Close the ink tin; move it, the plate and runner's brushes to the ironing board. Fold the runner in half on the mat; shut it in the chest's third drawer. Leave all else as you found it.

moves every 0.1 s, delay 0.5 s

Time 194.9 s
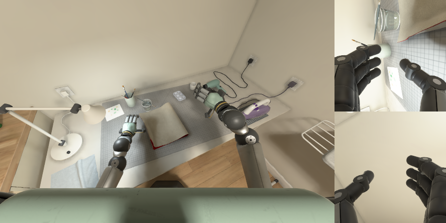C552 R547598364474517595406475479055t500462645i523535647m500535647r477535647e587632236 L445654351499542591500591458031t500525645i523476646m500476646r477477646e427632210 E500552

B476498522
L500498496 B463496534
B453495544
B446493552
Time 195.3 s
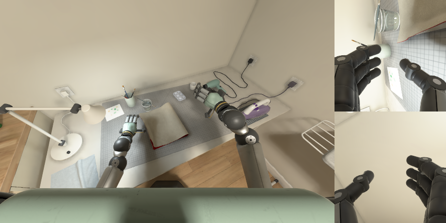C552 R547598364474517595406475479055t500462645i523535647m500535647r477535647e587632236 L445654351499542591500591458031t500525645i523476646m500476646r477477646e427632210 E500552

B441492557
B438492560
B436492562
B439492559
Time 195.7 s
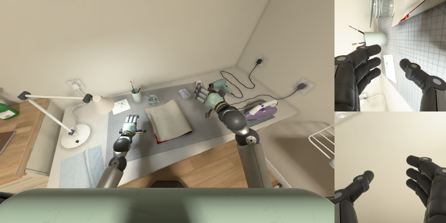C552 R547598363474518595406475479055t500462645i523535647m500535647r477535647e588632235 L445654350499543590500590457031t500525645i523476646m500476646r477477646e427632212 E500552

B445493553
B452494546
B461495538
B473497527
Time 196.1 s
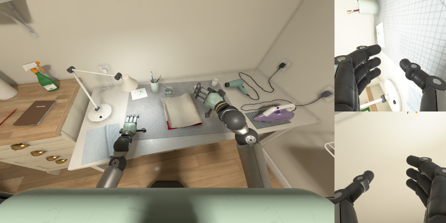C552 R547598364474517595406475479055t500462645i523535647m500535647r477535647e588632237 L445654351499543590500590457031t500525645i523476646m500476646r477477646e427632215 E500552

B485499515
B495501505
B500506500
B501512499
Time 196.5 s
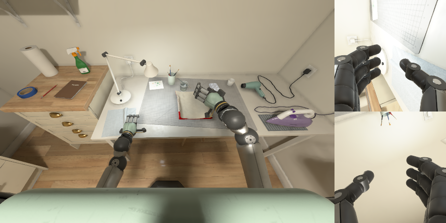C552 R547598365474517595406475479055t500462645i523535647m500535647r477535647e587632238 L445654351499542591500591458031t500525645i523476646m500476646r477477646e427632214 E500552

B500519500
B500526500
B500533500
R497499499500500500500 B500538500
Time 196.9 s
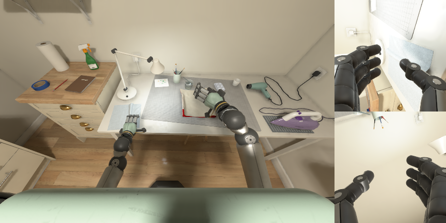C552 R547598364474517595406475479055t500462645i523535647m500535647r477535647e587632237 L445654351499542591500591458031t500525645i523476646m500476646r477477646e427632211 E500552

B500544500
R500499499 B500550500
B500554500
B500557500
